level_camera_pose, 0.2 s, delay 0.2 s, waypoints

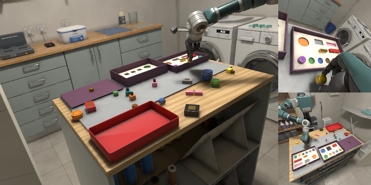R 225 364 1057, 0 100 1, 4 -1 100, 9, tips 15 30 124, 15 63 125, 7 44 66, -10 41 58, -21 40 53. Base. Camera 449, -5 45 89, 99 10 0
R556591514500600501504499600009t500500500i500500500m500500500r500500500l500500500 B500500500

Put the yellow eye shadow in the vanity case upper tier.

R563590528501600501502499600000t501511497i502490497m500500497r500501498l500501499
